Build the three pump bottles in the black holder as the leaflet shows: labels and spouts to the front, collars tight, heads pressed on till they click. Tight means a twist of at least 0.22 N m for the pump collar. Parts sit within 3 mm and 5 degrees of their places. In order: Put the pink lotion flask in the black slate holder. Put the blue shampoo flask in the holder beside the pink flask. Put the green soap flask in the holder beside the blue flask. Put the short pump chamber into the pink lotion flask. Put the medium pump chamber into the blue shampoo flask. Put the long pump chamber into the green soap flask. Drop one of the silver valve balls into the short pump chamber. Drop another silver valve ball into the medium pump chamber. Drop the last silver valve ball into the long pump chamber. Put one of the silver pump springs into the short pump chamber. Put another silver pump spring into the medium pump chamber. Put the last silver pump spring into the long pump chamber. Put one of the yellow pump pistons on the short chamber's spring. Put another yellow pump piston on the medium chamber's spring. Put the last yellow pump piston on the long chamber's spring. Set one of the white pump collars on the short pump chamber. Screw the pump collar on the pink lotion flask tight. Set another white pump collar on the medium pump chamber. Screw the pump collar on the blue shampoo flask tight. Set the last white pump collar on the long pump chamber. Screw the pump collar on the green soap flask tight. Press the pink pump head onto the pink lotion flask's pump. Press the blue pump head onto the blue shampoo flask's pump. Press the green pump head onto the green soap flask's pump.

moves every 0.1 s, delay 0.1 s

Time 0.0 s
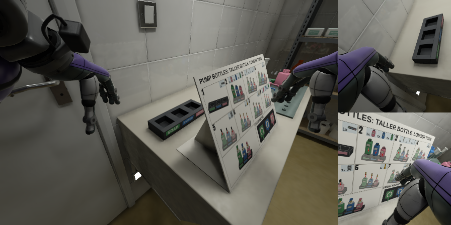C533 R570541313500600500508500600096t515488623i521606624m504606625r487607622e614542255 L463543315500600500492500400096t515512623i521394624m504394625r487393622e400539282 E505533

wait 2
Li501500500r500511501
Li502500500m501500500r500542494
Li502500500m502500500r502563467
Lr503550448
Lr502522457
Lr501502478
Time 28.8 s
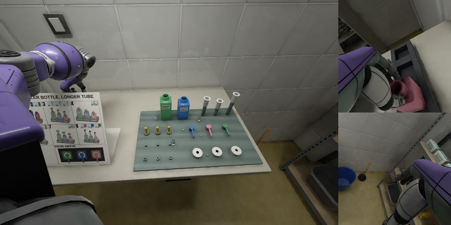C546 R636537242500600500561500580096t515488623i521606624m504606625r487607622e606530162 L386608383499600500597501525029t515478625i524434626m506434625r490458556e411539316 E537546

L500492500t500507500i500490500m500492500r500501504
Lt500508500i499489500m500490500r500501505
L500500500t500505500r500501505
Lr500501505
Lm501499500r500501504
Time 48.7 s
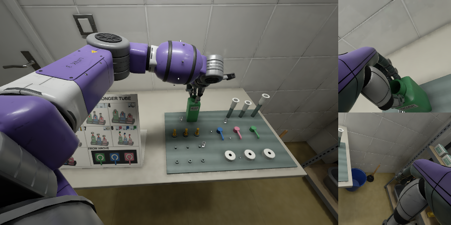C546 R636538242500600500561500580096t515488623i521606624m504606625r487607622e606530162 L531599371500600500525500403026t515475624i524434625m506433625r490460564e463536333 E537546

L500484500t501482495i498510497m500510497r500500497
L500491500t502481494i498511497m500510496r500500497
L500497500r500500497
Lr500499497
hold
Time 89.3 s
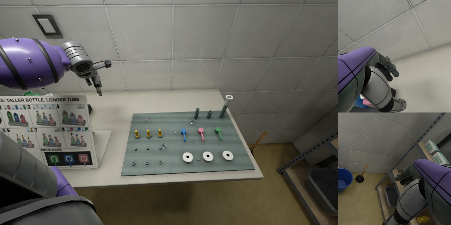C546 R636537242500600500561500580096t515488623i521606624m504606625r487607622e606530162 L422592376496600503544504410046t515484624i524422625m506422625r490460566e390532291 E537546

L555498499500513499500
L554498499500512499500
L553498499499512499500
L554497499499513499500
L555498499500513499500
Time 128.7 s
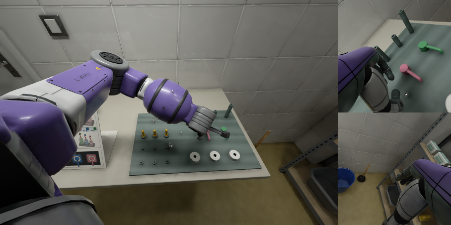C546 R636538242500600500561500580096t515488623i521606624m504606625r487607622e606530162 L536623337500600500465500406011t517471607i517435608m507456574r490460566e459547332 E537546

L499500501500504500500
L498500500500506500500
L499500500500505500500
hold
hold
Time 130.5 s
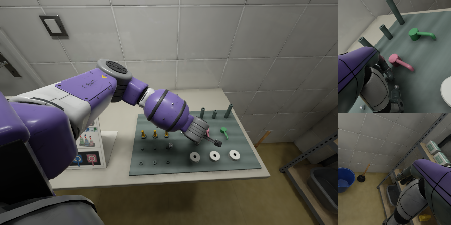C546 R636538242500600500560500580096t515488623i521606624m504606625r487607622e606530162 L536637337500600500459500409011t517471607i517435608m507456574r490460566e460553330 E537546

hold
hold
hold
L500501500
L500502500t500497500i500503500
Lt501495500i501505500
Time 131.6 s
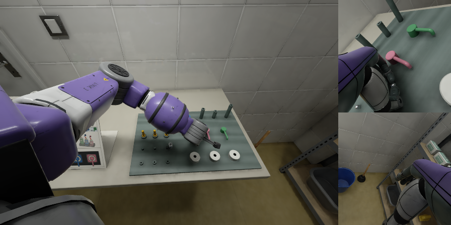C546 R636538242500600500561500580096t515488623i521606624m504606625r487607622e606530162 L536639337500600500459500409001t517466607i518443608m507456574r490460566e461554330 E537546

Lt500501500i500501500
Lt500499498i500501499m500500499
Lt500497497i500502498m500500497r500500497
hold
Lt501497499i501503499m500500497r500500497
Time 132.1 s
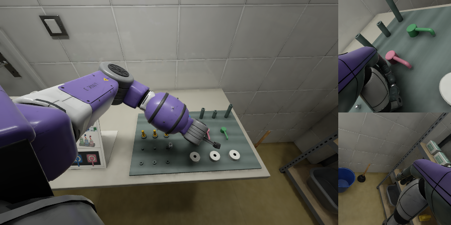C546 R636538242500600500561500580096t515488623i521606624m504606625r487607622e606530162 L536639337500600500459500409000t517465606i519444607m507456573r490460565e461554330 E537546

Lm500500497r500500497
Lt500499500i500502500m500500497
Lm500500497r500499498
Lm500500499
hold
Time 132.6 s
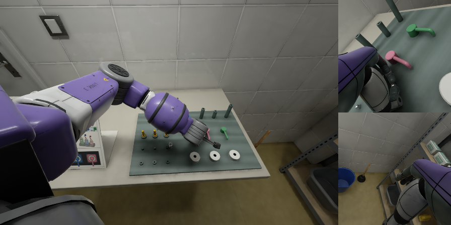C546 R636538242500600500561500580096t515488623i521606624m504606625r487607622e606530162 L536639337500600500459500409000t518465606i519445607m507456567r490459560e461554330 E537546

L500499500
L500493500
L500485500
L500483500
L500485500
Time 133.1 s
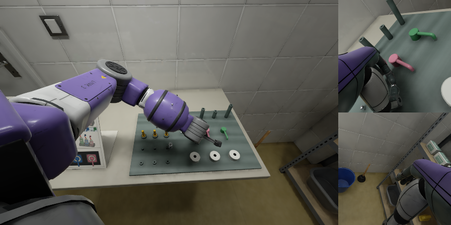C546 R636538242500600500561500580096t515488623i521606624m504606625r487607622e606530162 L536635337500600500459500409000t517465606i519445608m507456568r490459560e460553330 E537546

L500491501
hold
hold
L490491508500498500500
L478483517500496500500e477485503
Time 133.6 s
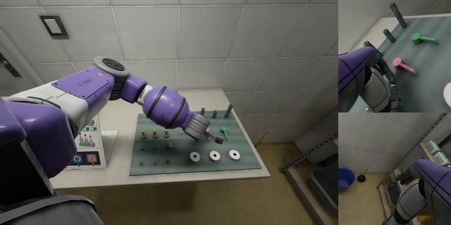C546 R636538242500600500561500580096t515488623i521606624m504606625r487607622e606530162 L535631337500600500459500409000t517465606i519445608m507456568r490459560e459551331 E537546

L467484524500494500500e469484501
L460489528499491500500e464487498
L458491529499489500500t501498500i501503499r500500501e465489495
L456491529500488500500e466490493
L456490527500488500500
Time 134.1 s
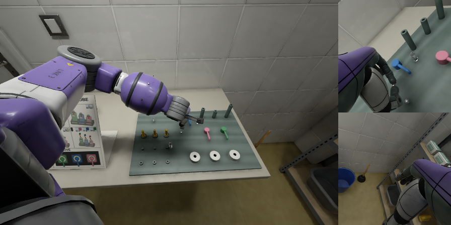C546 R636538242500600500560500580096t515488623i521606624m504606625r487607622e606530162 L516624352500600499474500403000t518466606i519445608m507456568r490459560e442544330 E537546

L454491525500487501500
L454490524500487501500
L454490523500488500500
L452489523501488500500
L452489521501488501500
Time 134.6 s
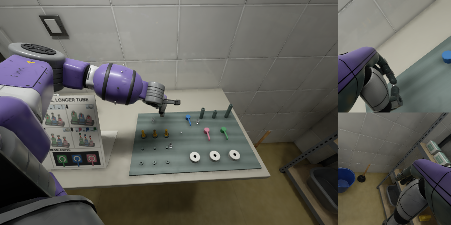C546 R636538242500600500560500580096t515488623i521606624m504606625r487607622e606530162 L490618365501600500498500400000t518466607i519445608m507456568r490459561e423539324 E537546

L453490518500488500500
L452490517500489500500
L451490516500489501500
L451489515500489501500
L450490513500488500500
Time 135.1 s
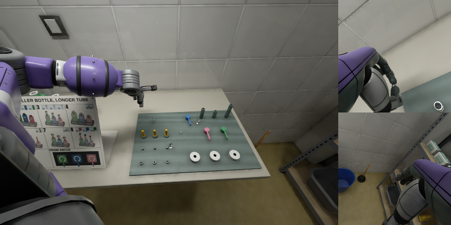C546 R636538242500600500561500580096t515488623i521606624m504606625r487607622e606530162 L463612375500600500519500402000t518466607i519445608m507456568r490459561e409536315 E537546

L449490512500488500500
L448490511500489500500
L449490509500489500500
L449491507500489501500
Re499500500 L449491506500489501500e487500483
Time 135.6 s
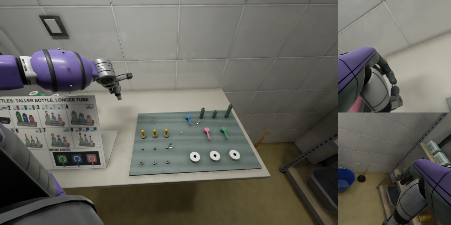C546 R636538242500600500561500580096t515488623i521606624m504606625r487607622e606530162 L435607381500600500540500408000t518466607i519445608m507456568r490459561e399533305 E537546

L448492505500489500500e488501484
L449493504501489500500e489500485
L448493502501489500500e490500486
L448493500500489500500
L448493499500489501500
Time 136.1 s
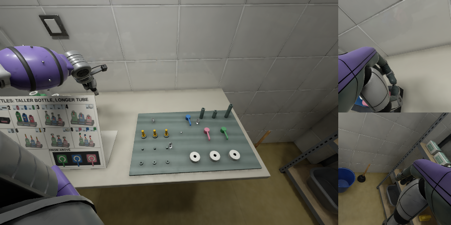C546 R636538242500600500561500580096t515488623i521606624m504606625r487607622e606530162 L407603383501600500558500419000t518465607i519445608m507456568r490459561e393533296 E537546

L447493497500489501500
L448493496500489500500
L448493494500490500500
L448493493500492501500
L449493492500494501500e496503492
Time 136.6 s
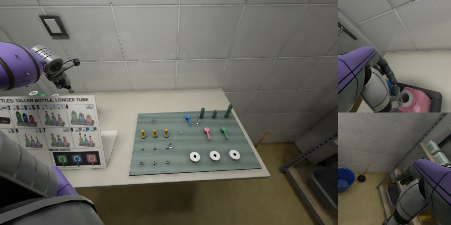C546 R636538242500600500561500580096t515488623i521606624m504606625r487607622e606530161 L378599381500600500573500432000t518465607i519445608m507456568r490459561e390532291 E537546

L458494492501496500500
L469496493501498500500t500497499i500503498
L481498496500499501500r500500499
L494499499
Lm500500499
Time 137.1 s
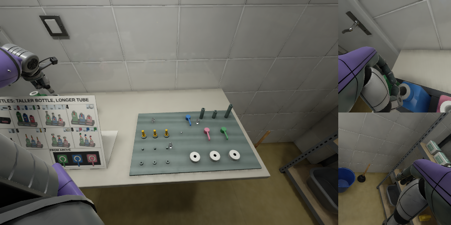C546 R636538242500600500561500580096t515488623i521606624m504606625r487607622e606530162 L360597378500600500577500436000t518465607i519446608m507456568r490459560e388533288 E537546

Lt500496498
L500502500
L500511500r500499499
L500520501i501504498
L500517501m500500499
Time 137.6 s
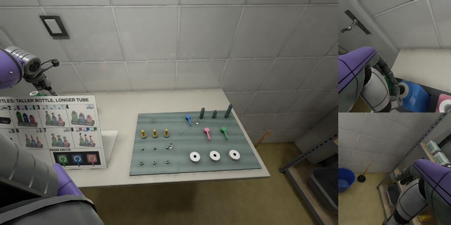C546 R636538242500600500561500580096t515488623i521606624m504606625r487607622e606530162 L360600378500600500577500436000t518465607i519446608m507456567r490458559e389533288 E537546

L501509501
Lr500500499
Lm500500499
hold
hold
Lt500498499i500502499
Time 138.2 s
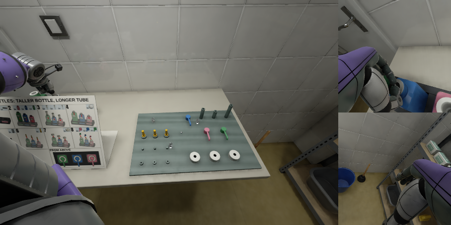C546 R636538242500600500561500580096t515488623i521606624m504606625r487607622e606530161 L361604378500600500577500436000t518465607i519446608m507456565r490458558e389534290 E537546

L500499500t500499500i500501500
L500498500t500501500i500499500
L500498500t500502500i500498500
L500498500t500503500i500497499
L500497500t500506500i499492500m500500503r500501503
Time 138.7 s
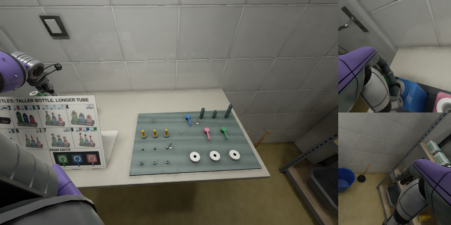C546 R636538242500600500561500580096t515488623i521606624m504606625r487607622e606530161 L361603378500600500577500436001t518467607i519444608m507456565r490458558e389534290 E537546

Lt500505501i499491500m500500506r500501505
Lt500502499m499500506r500501505
L500500500m499500505r500501504
Lt500500499m500500503r500501503
L502498500m500500502
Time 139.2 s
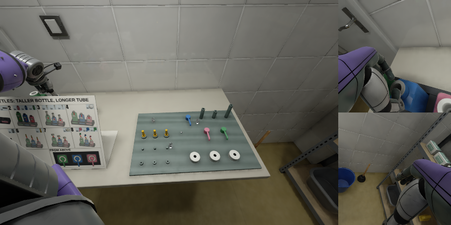C546 R636538242500600500561500580096t515488623i521606624m504606625r487607622e606530161 L361602378500600500577500436010t518471606i518435608m506456572r490460564e389533290 E537546

L513492501500501500500
L525487501500503500500r500500501
L539490502500506500500m500500501
L547497502499508500500
L552501501499510500500e500501500
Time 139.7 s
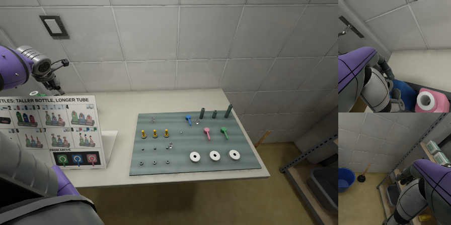C546 R636538242500600500561500580096t515488623i521606624m504606625r487607622e606530162 L374598379500600500572501431011t518471606i518435608m506456574r490460566e388532288 E537546

L553503500500511499500e500503500
L553503499500512499500e501502502
L551501498500513499500
L552500497500513500500
L552499496499512500500
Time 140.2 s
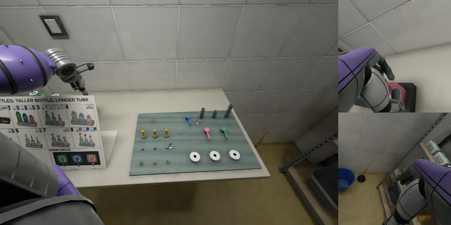C546 R636538242500600500561500580096t515488623i521606624m504606625r487607622e606530162 L403599378500600501555501417011t518471606i518435608m506456574r490460566e389533288 E537546

L552498495499512499500
L553498494500513499500
L552500493500513500500
L552502492500513500500
L552506491500512499500
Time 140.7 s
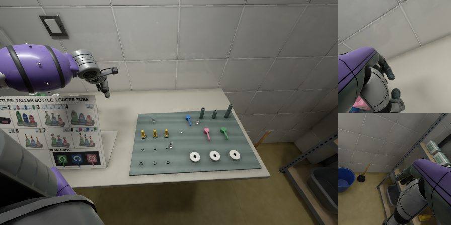C546 R636538242500600500561500580096t515488623i521606624m504606625r487607622e606530162 L428598375500600500536500407011t518471606i518435608m506456574r490460566e391532294 E537546

L551509490499512499500
L550513488499513500500
L548514488500512500500
L548515487500512499500
L548515487500512499500
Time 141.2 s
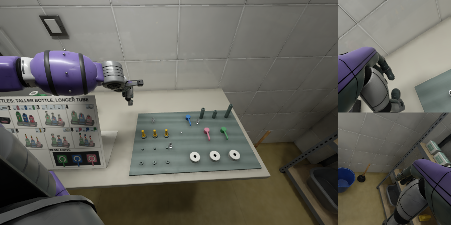C546 R636538242500600500561500580096t515488623i521606624m504606625r487607622e606530162 L456604369500600500514500401011t518471606i518435608m506456574r490460566e399533305 E537546

L549516485500513500500
L547516485500513500500e525505523
L548516484500513500500e527504523
L547515484500513500500e529505522
L547517481500513500500
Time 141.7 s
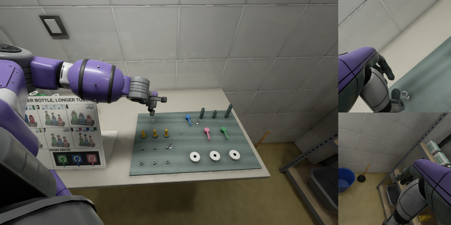C546 R636538242500600500561500580096t515488623i521606624m504606625r487607622e606530162 L485613360500600500487500401011t518471606i518435608m506456574r490460566e412536317 E537546

L547515481500512499500
L545515481500510499500
L543515481500509500500
L538513483500507500500e533510512
L529509487e527506509
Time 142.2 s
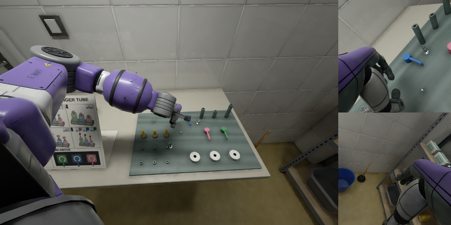C546 R636538242500600500561500580096t515488623i521606624m504606625r487607622e606530162 L510621350500600500467500405011t518471606i518435608m506456574r490460566e430542327 E537546

L515505493500501499500
hold
L500500500
L500500500
L500502500
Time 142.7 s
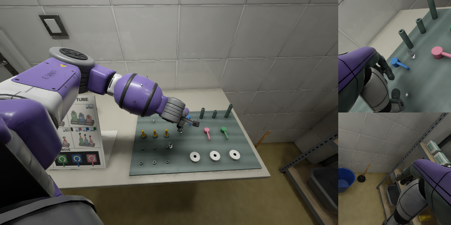C546 R636538242500600500561500580096t515488623i521606624m504606625r487607622e606530162 L516623347500600500466500406011t518471606i518435608m506456574r490460566e438544329 E537546

L500512500
L499522500500501501500
L499526500
L499526500
L500522500
